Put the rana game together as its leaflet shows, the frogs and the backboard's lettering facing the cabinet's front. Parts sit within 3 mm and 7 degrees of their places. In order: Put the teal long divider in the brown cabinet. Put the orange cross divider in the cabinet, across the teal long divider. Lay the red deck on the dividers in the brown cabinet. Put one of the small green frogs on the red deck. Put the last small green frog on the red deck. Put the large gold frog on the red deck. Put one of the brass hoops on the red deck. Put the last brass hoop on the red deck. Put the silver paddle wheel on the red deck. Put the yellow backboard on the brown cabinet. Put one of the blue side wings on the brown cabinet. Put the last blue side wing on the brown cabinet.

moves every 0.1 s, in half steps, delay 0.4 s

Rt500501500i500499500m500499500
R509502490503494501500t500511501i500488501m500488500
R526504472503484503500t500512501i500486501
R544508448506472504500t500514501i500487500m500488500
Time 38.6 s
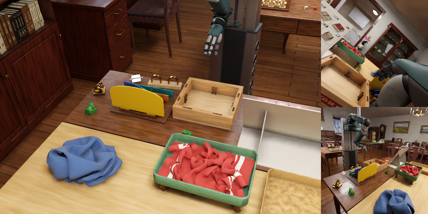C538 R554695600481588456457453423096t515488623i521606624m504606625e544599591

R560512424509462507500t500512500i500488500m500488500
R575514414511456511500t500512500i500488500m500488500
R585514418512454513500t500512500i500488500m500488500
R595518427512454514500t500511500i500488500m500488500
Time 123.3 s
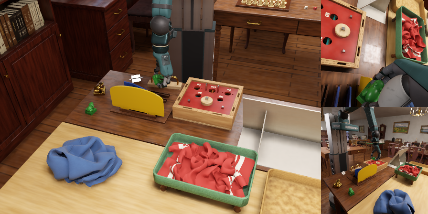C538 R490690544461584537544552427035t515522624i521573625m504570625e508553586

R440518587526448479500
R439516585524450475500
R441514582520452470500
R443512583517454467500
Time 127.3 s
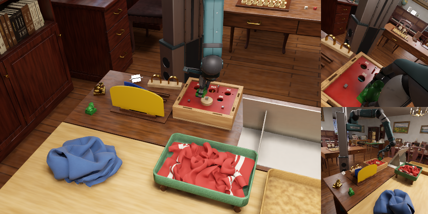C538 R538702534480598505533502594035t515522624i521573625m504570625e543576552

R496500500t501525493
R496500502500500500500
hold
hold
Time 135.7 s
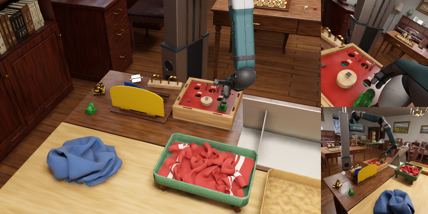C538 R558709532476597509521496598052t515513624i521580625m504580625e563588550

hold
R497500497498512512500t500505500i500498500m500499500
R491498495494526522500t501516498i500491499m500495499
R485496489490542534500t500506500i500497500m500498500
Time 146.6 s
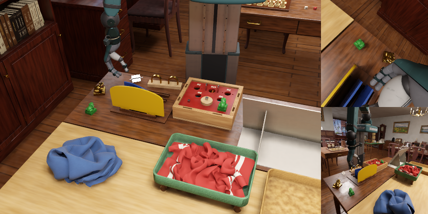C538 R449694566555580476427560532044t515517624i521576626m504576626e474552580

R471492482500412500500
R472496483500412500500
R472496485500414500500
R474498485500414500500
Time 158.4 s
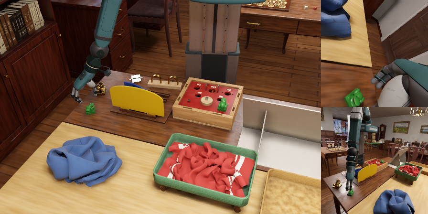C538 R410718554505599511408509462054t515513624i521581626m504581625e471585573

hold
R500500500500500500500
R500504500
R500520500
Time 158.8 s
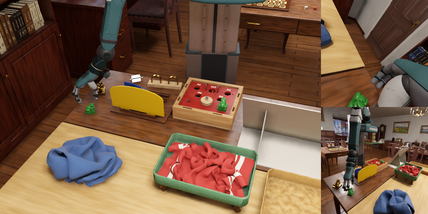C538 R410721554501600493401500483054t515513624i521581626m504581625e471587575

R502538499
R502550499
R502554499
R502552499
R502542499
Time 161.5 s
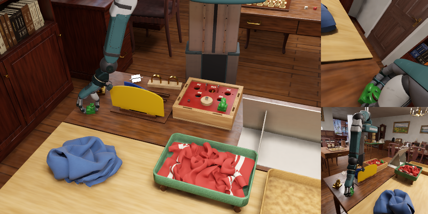C538 R410736554500600493401499483035t515521624i521570625m504571625e474604575

hold
hold
R500484500
R500466500
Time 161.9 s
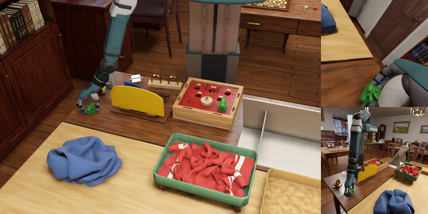C538 R410736554501600493401499483035t515521624i521570625m504571625e474604575

R498454501
R501456502
R500472500
hold
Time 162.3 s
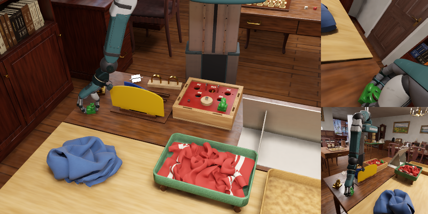C538 R410735554501600493401500483035t515521624i521570625m504570625e473603575

hold
hold
R509476496
R519450492500498500500
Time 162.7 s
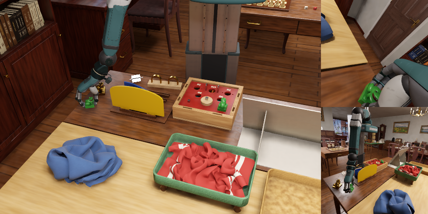C538 R410727554501600493401499484035t515521624i521570625m504570625e471594575

R531420485500496500500
R542404476501494497500
R555398465501490497500
R567408453502486499500
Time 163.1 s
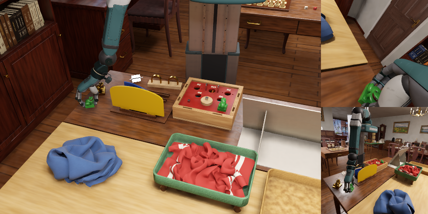C538 R411726554501600493401500483035t515521624i521570625m504570625e471592574

R586436446500482500500
R602462442502480499500
R611478438502476499500
R612482435502474499500
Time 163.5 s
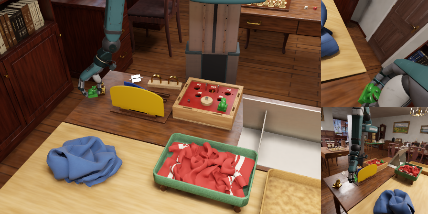C538 R419707549501600493402500479035t515521624i521570625m504570625e472571571

R612482431501474497500
R611478429499474498500
R606478431500472500500
R597478437500472500500
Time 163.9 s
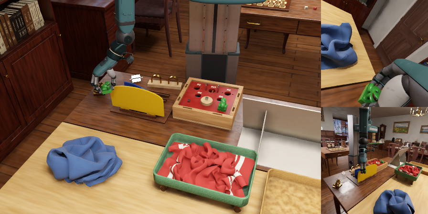C538 R438697538502600494406500465034t514521624i521570625m504570625e478558562

R579484449499478498500
R556488462499486498500
R530494479499492498500
R511498489
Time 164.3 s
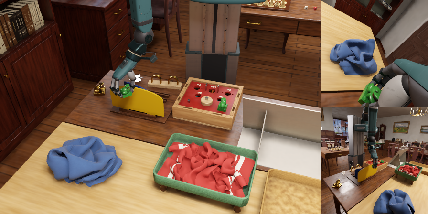C538 R460693525502600495414500448034t514521624i521570625m504570625e486553549

hold
hold
B499500501
B494500508
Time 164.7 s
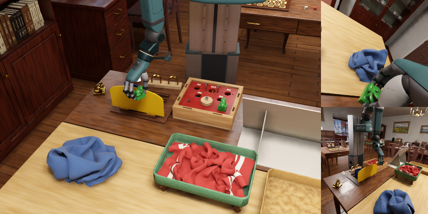C538 R471691518503600496421500439034t514521624i521570625m504570625e493550543

B484500521
B471499537
R502496506 B460498551
R504496505 B451497562
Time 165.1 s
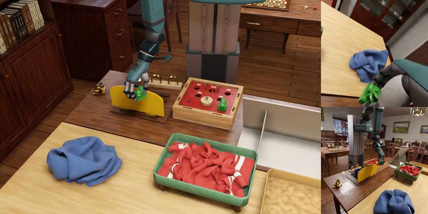C538 R472691517503600496421500439034t514521624i521570625m504570625e493550543

B444497569
R500500500500498500500 B440496574
B439496577
B442496575
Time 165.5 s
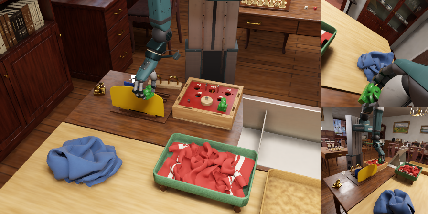C538 R482691520504600496427500431034t514521624i521570625m504570625e501550547

B446496567
B453497558
B462498546
B474499532
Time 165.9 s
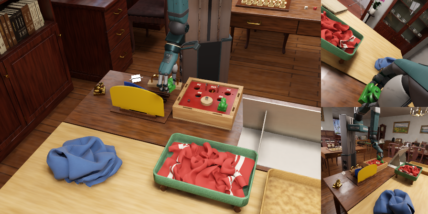C538 R504691531504600497444500417034t514521624i521570625m504570625e517550561

R498500496 B486499517
hold
hold
R499500498500500500500
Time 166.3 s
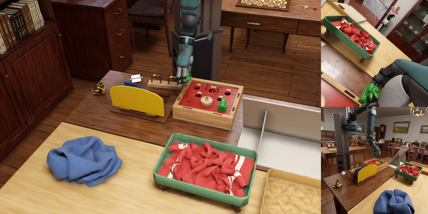C538 R520690543505600498459500409034t514521624i521570625m504570625e528550575

hold
hold
hold
R500504500
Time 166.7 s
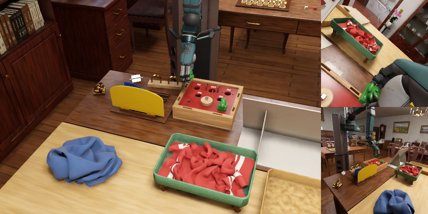C538 R522691545505600498461500408034t514521624i521570625m504570625e529550578

R502526499
R504556500
R505588502500498500500
R503602503
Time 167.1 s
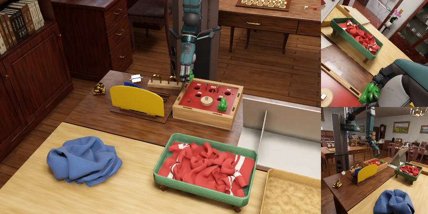C538 R522691545505600498461500408034t514521624i521570625m504570625e529550578

R503590503
R503566501
R503534501
hold
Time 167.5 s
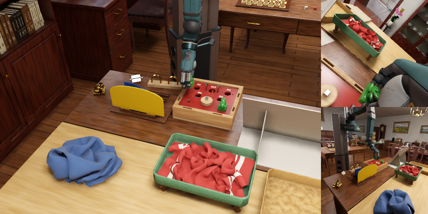C538 R523701545505600498462500408034t514521624i521570625m504570625e528561575

hold
hold
hold
hold
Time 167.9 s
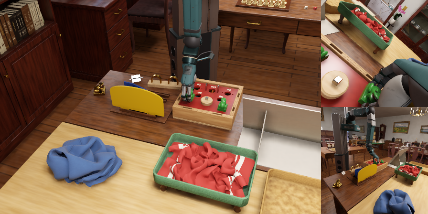C538 R524716545505600498462500407034t514521624i521570625m504570625e528575573

R497498499
hold
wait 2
R498502501
R498506501498500501500
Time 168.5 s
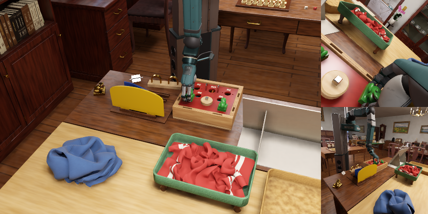C538 R523716545505600498462500407034t514521624i521570625m504570625e528575573

R498508501
R499508498
R499510498
R499512498
R500512500
R500510500
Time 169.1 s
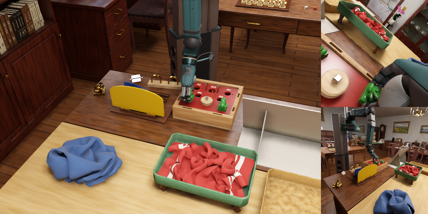C538 R523717545504600497462499407034t514521624i521570625m504570625e528576573

R501508497
hold
R500500500
hold
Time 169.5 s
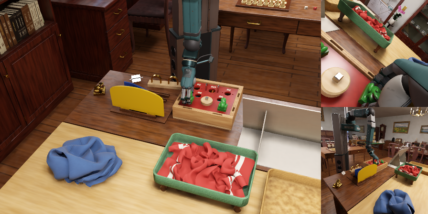C538 R523719545504600498462499407034t514521624i521570625m504570625e528579573

hold
Rt502514497i499491498m500495498
Rt500499500i500499500m500499500
Rt500498500i500502500m500502500
Rt500497500i500504500m500505500
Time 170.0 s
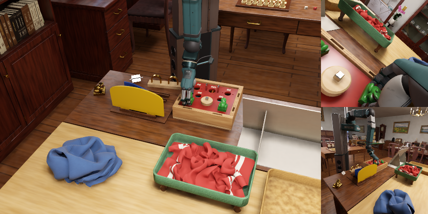C538 R523720545504600497462499407034t514521624i521570625m504570625e528580573

Rt500493500i500510500m500510500
Rm500508500
Rt501497500i500505500
Rt501500500m500501500
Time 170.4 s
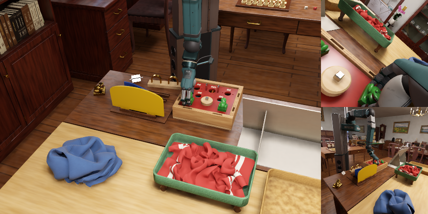C538 R523720545504600497462499407039t514518624i521571625m504572625e528580573

hold
R500498500t500501500
R500496500
R500492500
R500482500
R497468499
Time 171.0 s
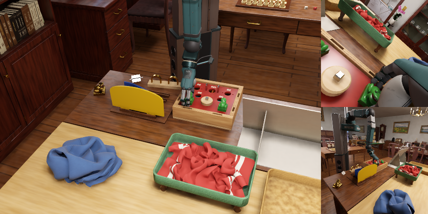C538 R523720545504600497462499407052t515513624i521580626m504580625e528580573

R498454496
R499444498
R500444500
R498454501
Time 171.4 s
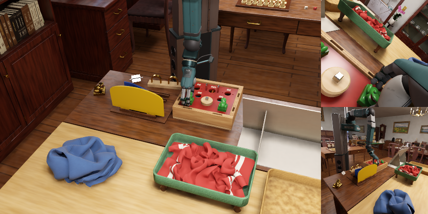C538 R523718545504600497462499407052t515513624i521580626m504580625e528578573

R499470503
R501486502
hold
hold
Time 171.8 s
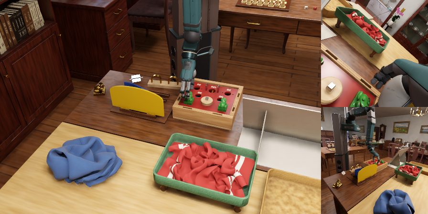C538 R523708545504600497462499407052t515513624i521580626m504580625e528567574

hold
R498492479t500491500i500510500m500510500
R495482455499502498500
R495468429498504494500
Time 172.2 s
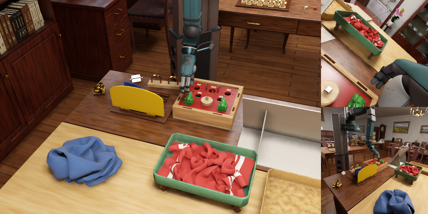C538 R523704545504600497462499407052t515513624i521580626m504580625e528563574

R495460413497506493500t500497500
R497456406497506493500
R496458411497506493500
R497466430498504494500
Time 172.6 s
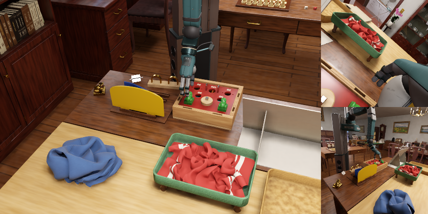C538 R522701539505600497461499408068t515506624i521589626m504589625e529562574

R498476451498504496500
R501488476
R501496493
R502500499500500500500
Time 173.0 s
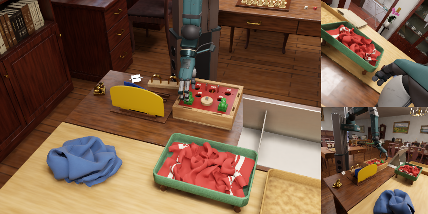C538 R521693520511599495457500409071t515504624i521590626m504590625e531557575

R500500500
hold
hold
hold
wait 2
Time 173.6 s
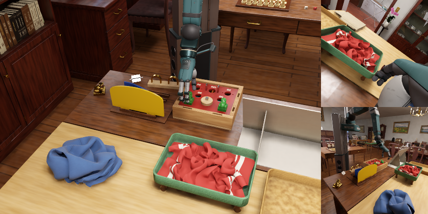C538 R521691516512599494457500410071t515504624i521590626m504590625e532556575

hold
B500500497
R499500503 B500500490
B500500479
R498500501 B499500467
B499500456
R498500501 B500500446
B500500437
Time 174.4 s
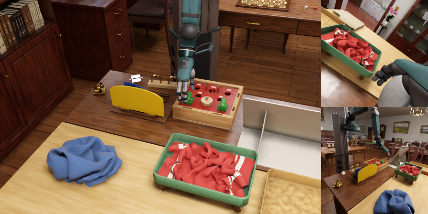C538 R519691517512599494455500411071t515504624i521590626m504590625e531556575

B500500431
R500500500 B499500425
R498500501 B499500421
R498500501 B499500417
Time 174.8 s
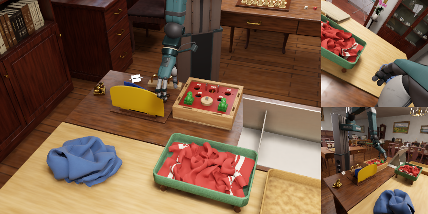C538 R498691522511599493443500418071t515504624i521590626m504590625e520556578

B499500416
B499500417
B499500420
B499500424
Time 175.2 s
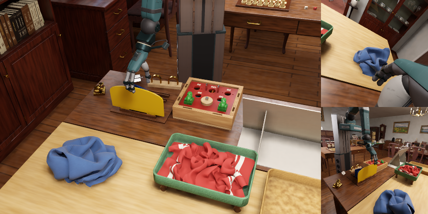C538 R468691536509599491427500432071t515504624i521590626m504590625e502556586

B499499429
B499499435
R500500500 B499499443
B498499453
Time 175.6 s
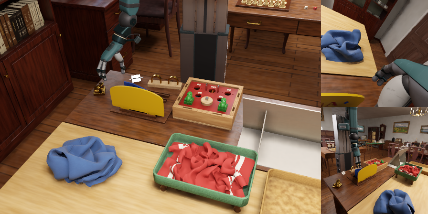C538 R440691559507599489413500451071t515504624i521590626m504590625e484556599

R502500499 B499499464
B499499474
B499499486
R501500497
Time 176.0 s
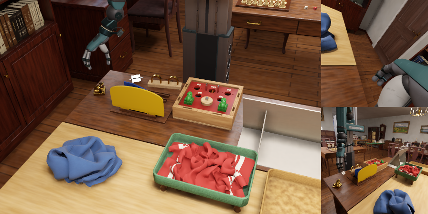C538 R422691580504599488406500467071t515504624i521590626m504590625e473556613

hold
hold
hold
R497520503 B500500500
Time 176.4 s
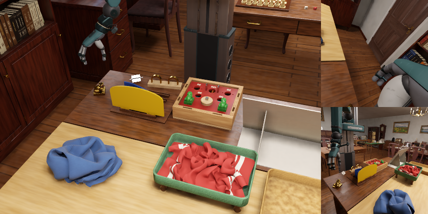C538 R417691589504599487404500473071t515504624i521590626m504590625e469556619

R493544505500502500500
R489572505
R487588505500502500500
R491596506
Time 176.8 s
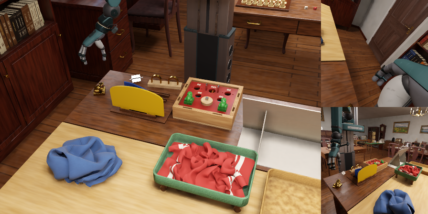C538 R417691589504599487404500473071t515504624i521590626m504590625e469556619

R495590509
R499570507498502501500
R498548505
R500526504
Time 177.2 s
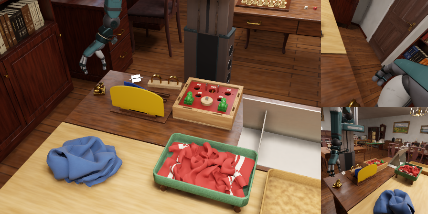C538 R415706590504599488403501474071t515504624i521590626m504590625e466569619

hold
hold
R500498500500500500500
R500502500
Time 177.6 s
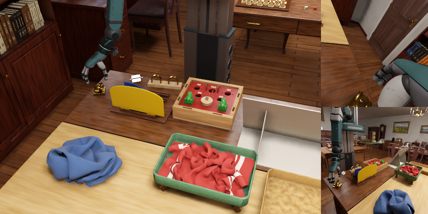C538 R415720590504599487403501475071t515504624i521590626m504590625e465583619

R503520503
R507540508501500502500
R507554508
R507558506
R505554502
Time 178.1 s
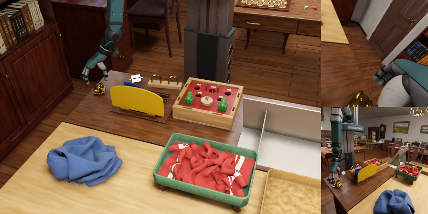C538 R415720591504599487403500475071t515504624i521590626m504590625e465585620

R503544501
R500524500
R500508500500500500500
hold
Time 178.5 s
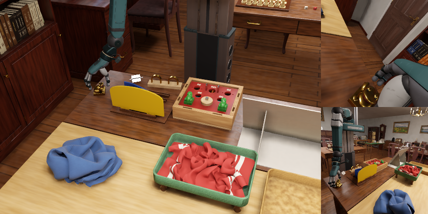C538 R416730592503599487403500475071t515504624i521590626m504590625e466595620

hold
hold
R502500499
R502486499
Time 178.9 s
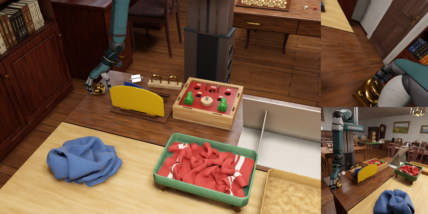C538 R416736592502599487403499475070t515504624i521590626m504589625e467600621

R501466497m499501501
R501450497
R501446497
R499450498m501499500
R497456499
R498474501
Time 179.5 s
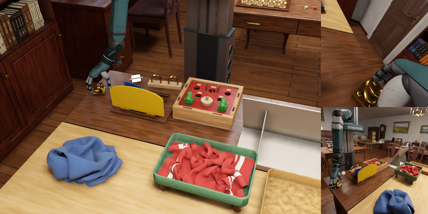C538 R416733592503599487403500475071t515504624i521590626m504590625e466597620

R500490500
hold
hold
hold
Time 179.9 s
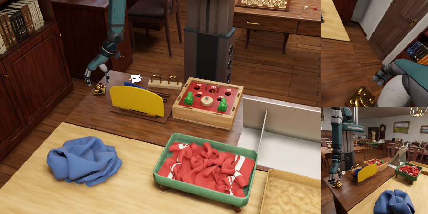C538 R416722592503599487403500475071t515504624i521590626m504590626e465586620

hold
R499500498
hold
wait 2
R502488499
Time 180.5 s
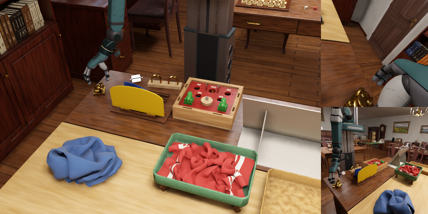C538 R416721592503599487403500475071t515504624i521590626m505590626e465585620

R502478499498502501500
R502490499
R504510500
R504516500
hold
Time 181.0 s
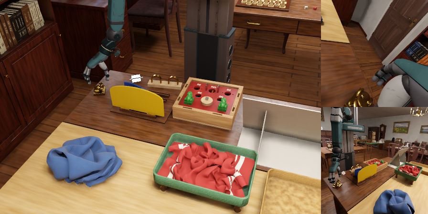C538 R416720591503599487403500475071t515504624i521590626m505590626e465584620

hold
hold
R498520501
R498540501501500497500
